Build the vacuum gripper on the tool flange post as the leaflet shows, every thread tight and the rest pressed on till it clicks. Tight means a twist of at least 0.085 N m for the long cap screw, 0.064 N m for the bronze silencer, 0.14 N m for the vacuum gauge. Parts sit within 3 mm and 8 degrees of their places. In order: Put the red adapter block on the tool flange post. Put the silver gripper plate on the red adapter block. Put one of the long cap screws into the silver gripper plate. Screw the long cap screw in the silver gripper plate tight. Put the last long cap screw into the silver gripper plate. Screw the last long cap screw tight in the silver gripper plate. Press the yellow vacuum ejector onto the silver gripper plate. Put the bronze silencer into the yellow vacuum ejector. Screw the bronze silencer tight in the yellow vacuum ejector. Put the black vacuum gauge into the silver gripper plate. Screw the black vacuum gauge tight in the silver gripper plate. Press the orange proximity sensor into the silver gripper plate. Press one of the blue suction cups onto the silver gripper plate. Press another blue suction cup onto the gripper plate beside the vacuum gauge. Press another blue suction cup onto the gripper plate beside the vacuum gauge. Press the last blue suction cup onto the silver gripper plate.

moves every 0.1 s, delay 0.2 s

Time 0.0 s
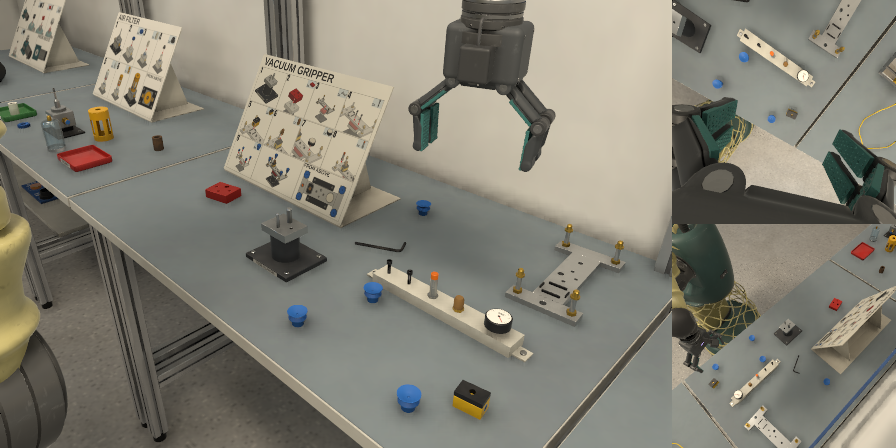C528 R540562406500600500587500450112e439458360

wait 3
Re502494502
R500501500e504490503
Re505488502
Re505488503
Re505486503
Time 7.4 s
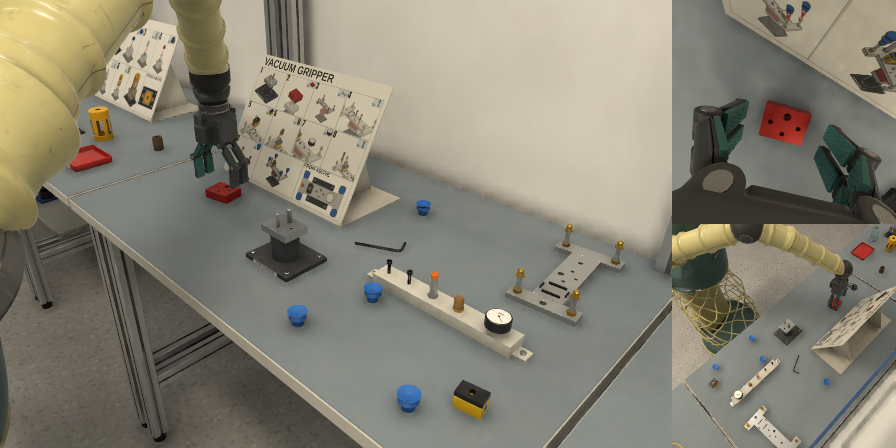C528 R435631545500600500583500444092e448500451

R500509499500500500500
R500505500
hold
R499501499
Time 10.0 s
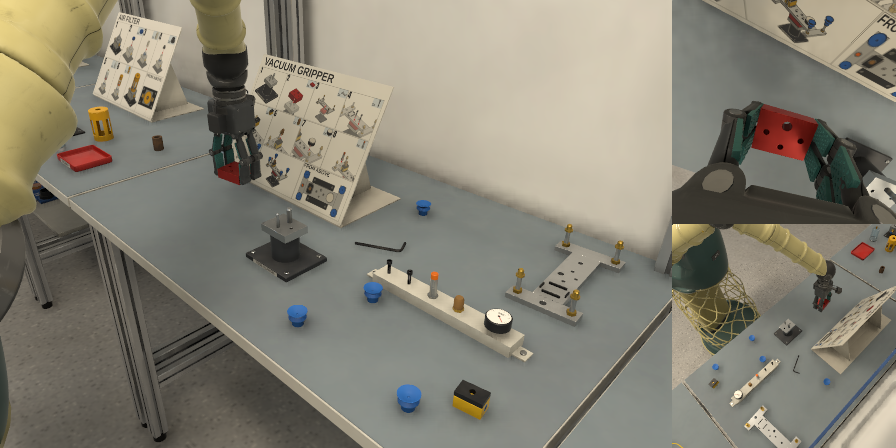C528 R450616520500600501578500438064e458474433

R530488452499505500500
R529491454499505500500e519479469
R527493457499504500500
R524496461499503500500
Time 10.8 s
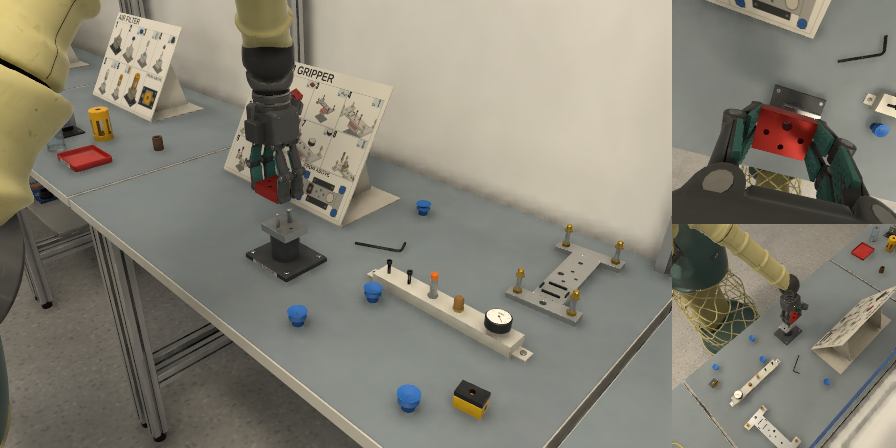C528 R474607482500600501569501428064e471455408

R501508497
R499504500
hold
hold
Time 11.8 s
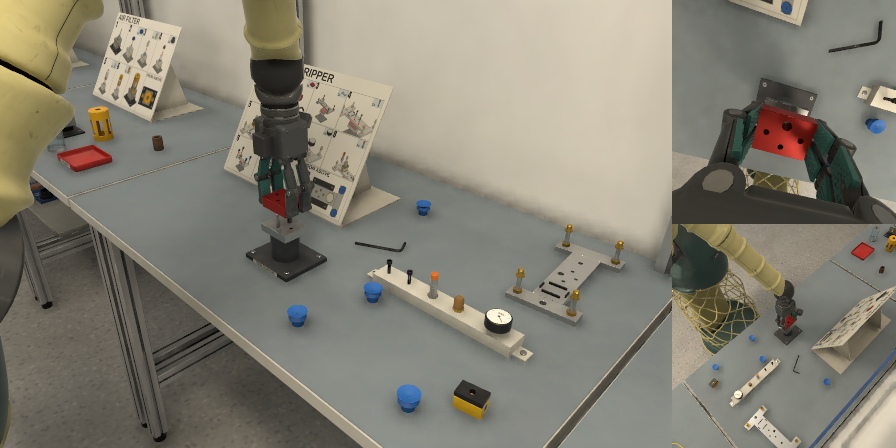C528 R477611477500600500569500427064e473456408

R499503499
R499504500
R499503500
R499501500
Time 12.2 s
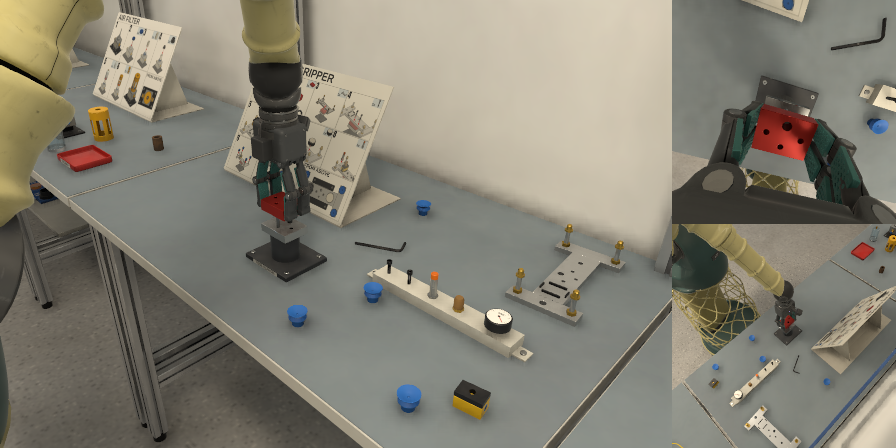C528 R476613477500600500569500428064e473456408

hold
R500500499
hold
hold
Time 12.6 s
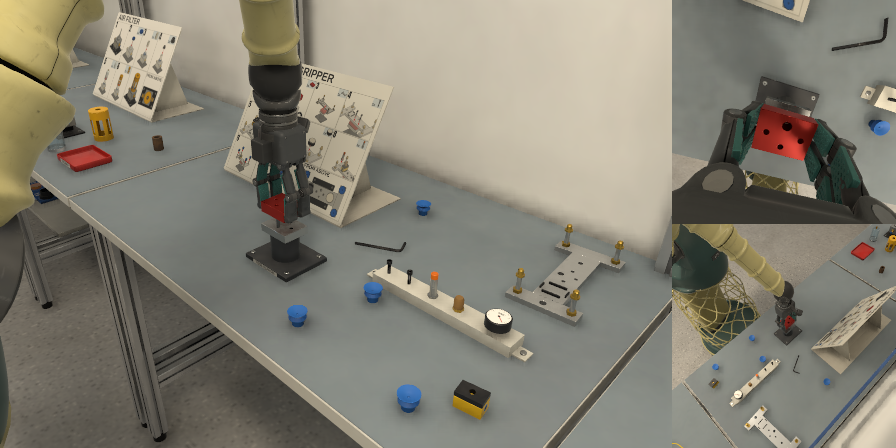C528 R476613477500600500569500428064e472456409

hold
R499503500
R500508500
R500512500
R500512500
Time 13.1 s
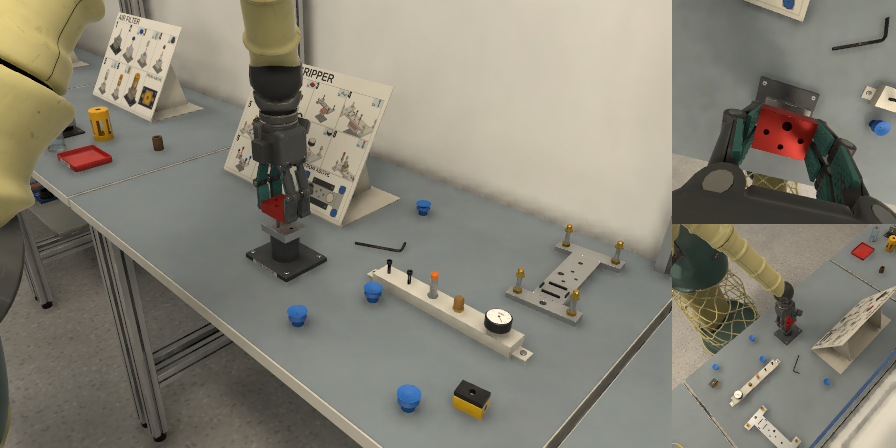C528 R476614477500600500569500428064e473457410

R500509500
R500505500
hold
hold
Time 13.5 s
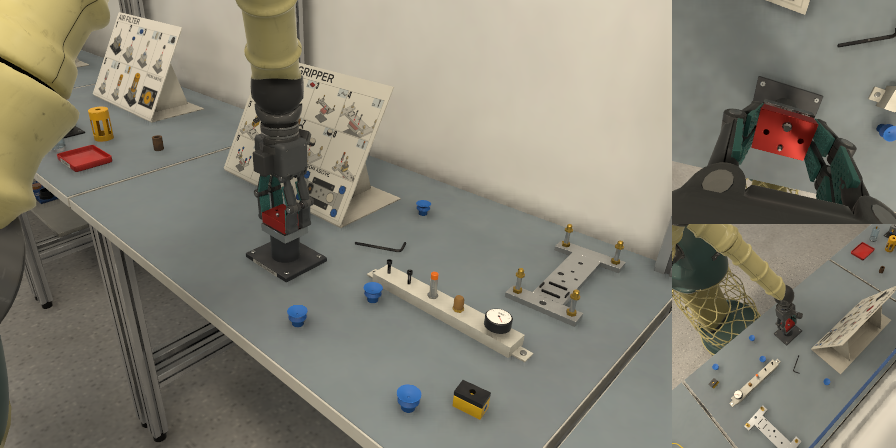C528 R476619477500600500569500428064e473460413

R500501499
hold
hold
R500501500500500500530
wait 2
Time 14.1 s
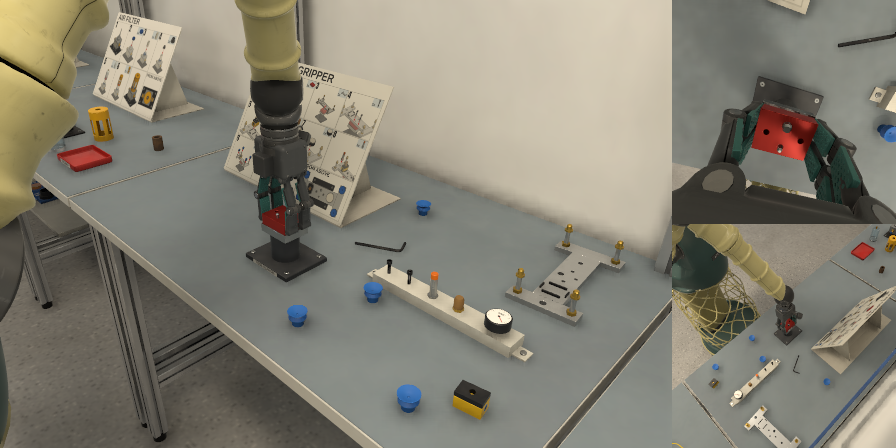C528 R476620477500600500569500428064e473460413

hold
hold
hold
R499498500
R499494500
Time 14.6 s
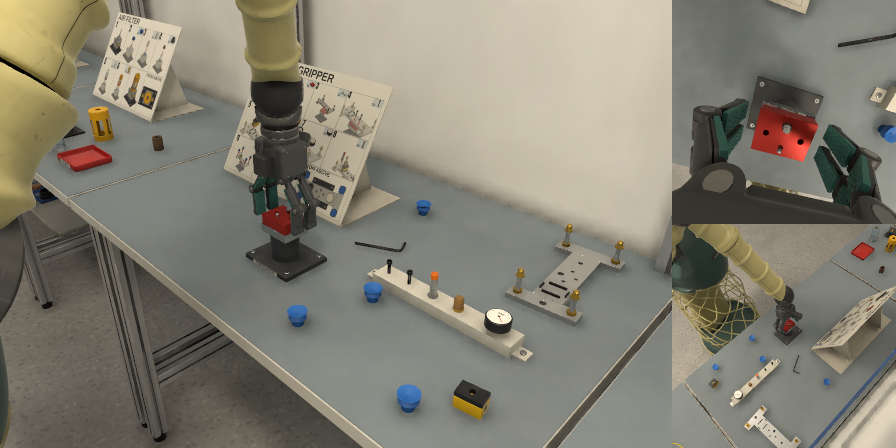C528 R476620477500600500569500428094e473460413

R500487499
R502481499e503490486
R512481498e510492483
R528487495e520497483
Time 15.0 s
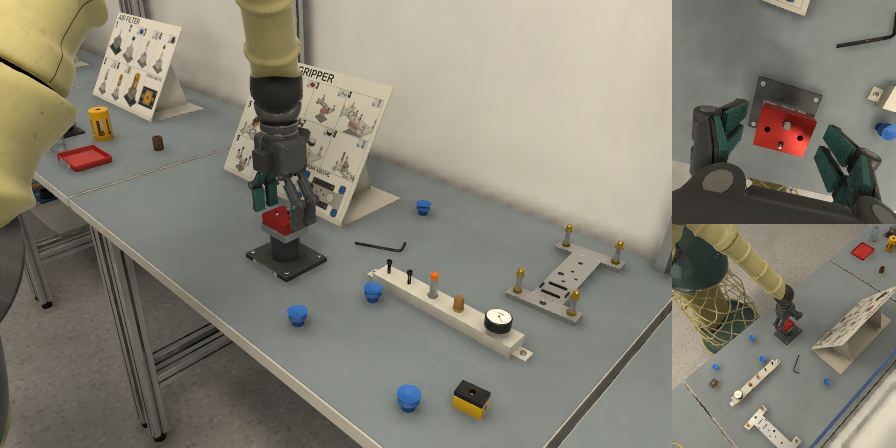C528 R476617477500600500569500428094e472458411

R543493494e529502482
R554497493500499500500
R558497492
R559496491500499500500
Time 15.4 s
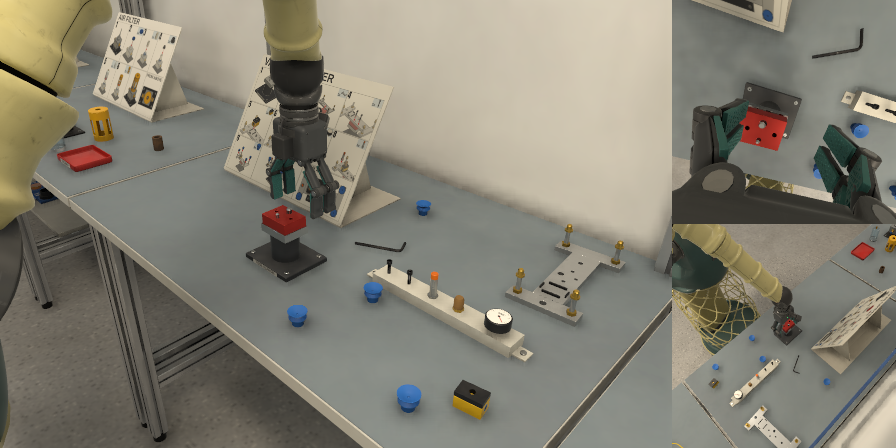C528 R488611475500600500569500428094e481457404

R558498491
R558500491500499499500e532514482
R559501492e532516482
R559501493500499499500
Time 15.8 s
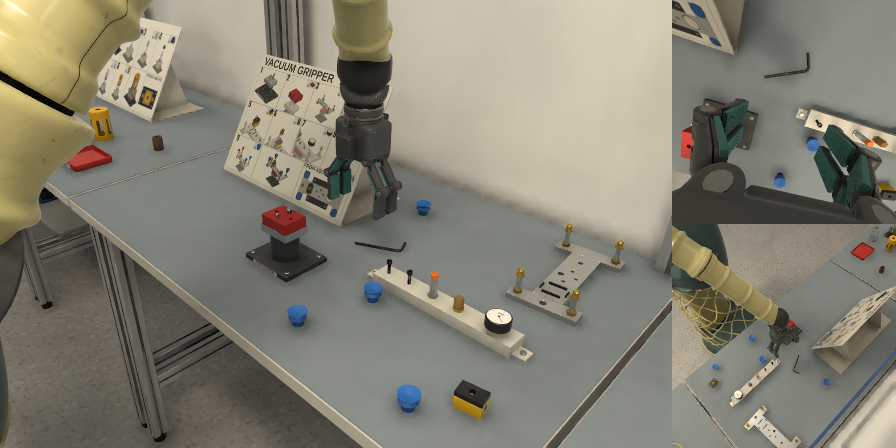C528 R514610471499600500570501429094e496461395

R559501492
R559501491500499499500
R559501491500498499500
R560500490e527522484
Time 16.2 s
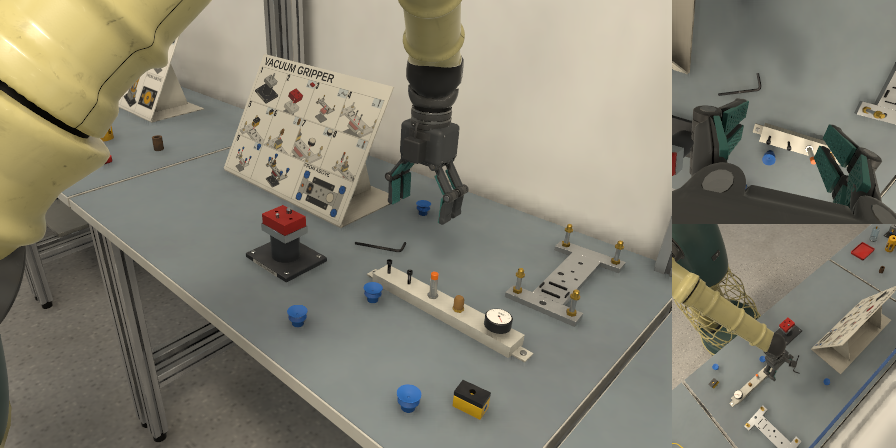C528 R541610468500600500572500430094e510469387

R559502489
R559504489500499500500
R555505490
R551506491500499499500
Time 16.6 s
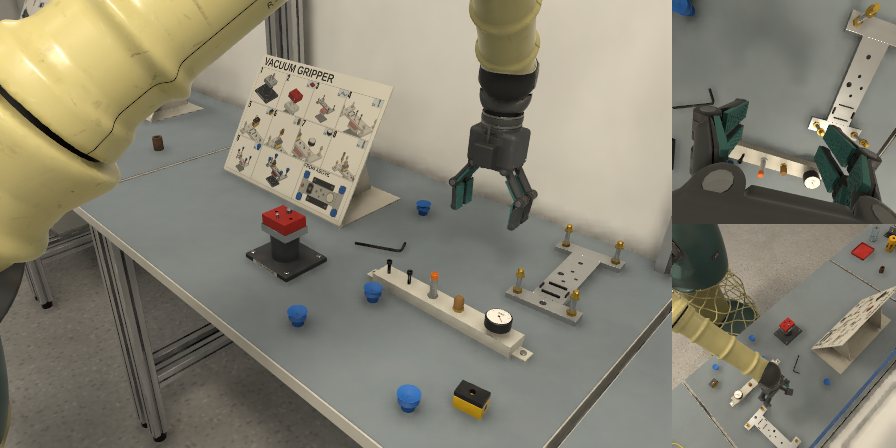C528 R567611463500600500573500431094e522479380

R546506493
R539507494e514524497
R530509496
R521511497
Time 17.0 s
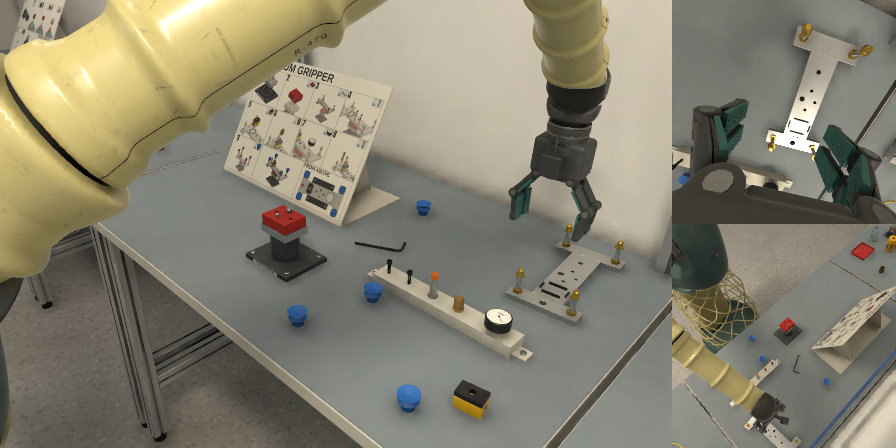C528 R591614459499600500574500433094e531491378

R511510500
R503508500
R500504500
hold
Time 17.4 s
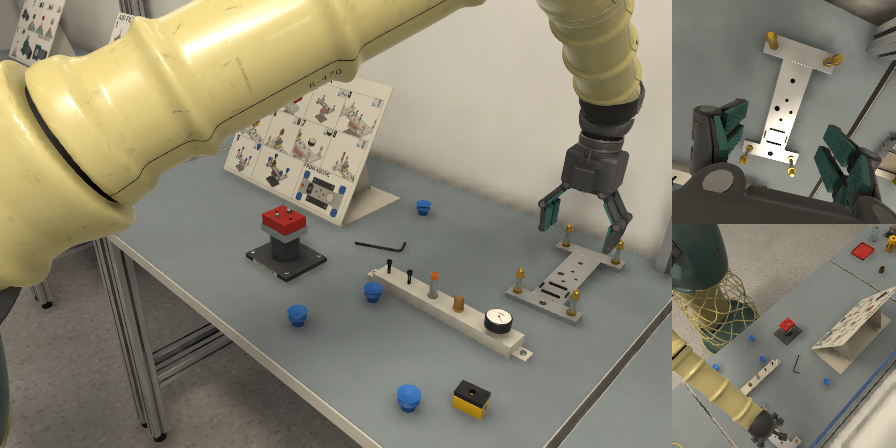C528 R601618457499600500574500433094e535499378

R499500501
R499500501
hold
hold
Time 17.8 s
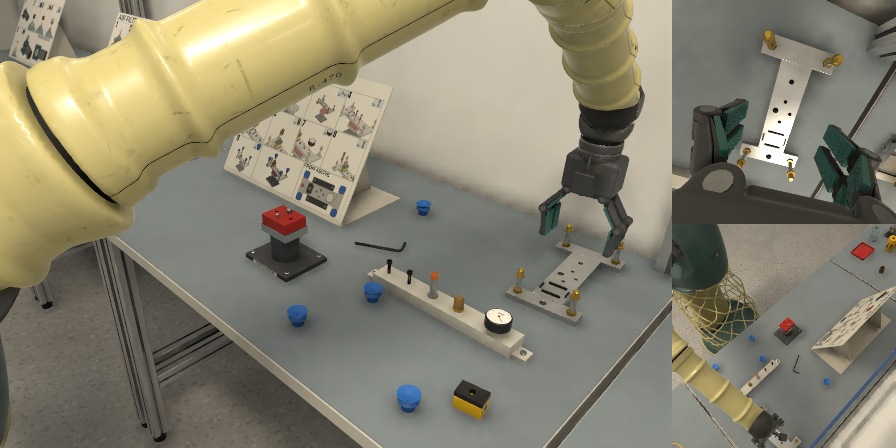C528 R602620457500600500574500433094e535500378

hold
hold
R499499500
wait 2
R498503500500500500484
R497508501
R497516501
R498522501
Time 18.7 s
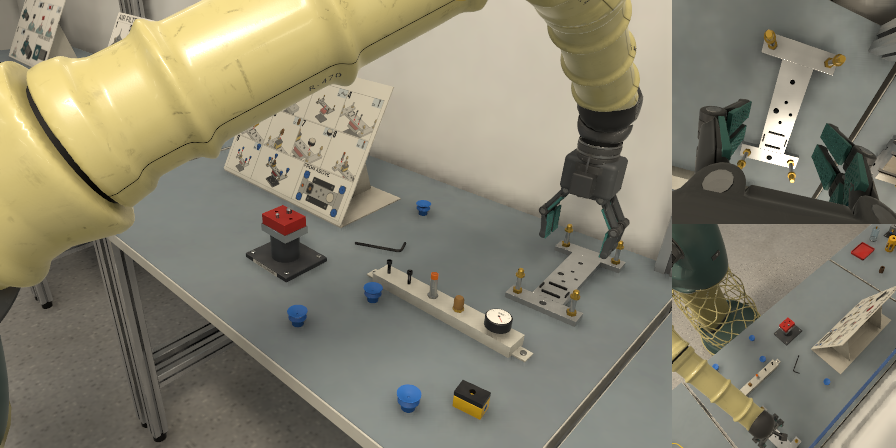C528 R601621457500600500574500433080e535500379

R498525501
R499524500
R500520500
R500516500
